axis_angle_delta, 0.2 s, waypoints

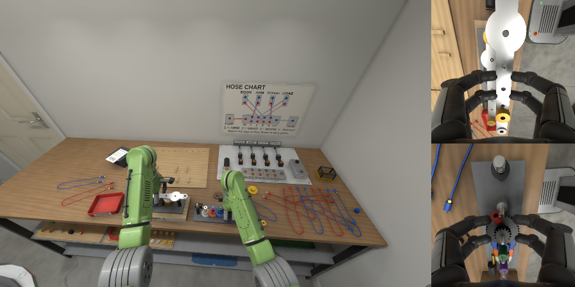R 482 -50 43, 0 0 -100, -100 3 0, 31, tips 18 -25 130, 18 22 130, -18 27 130, -18 -28 130. L 483 271 158, 0 0 -100, -100 -1 0, 18, tips 18 18 129, 18 -16 130, -18 -16 130, -18 17 130. Base. Camera 119 5 778, 77 2 -63, 3 -100 0

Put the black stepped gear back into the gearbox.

right position: 0.0 -0.1 -0.3; rotation: 0.63 -0.50 -0.59 0.1; gripper: 1.6; thumb: 0.0 0.6 -0.2; index: 0.2 -1.0 -0.4; middle: 0.2 -1.3 -0.4; ring: 0.2 1.4 -0.5
left position: 0.0 -0.1 0.1; gripper: 0.3; thumb: 0.0 -1.2 -0.7; index: -0.6 2.1 -1.3; middle: -0.6 2.1 -1.3; ring: -0.7 -2.1 -1.2
base: 0.0 0.0 0.0
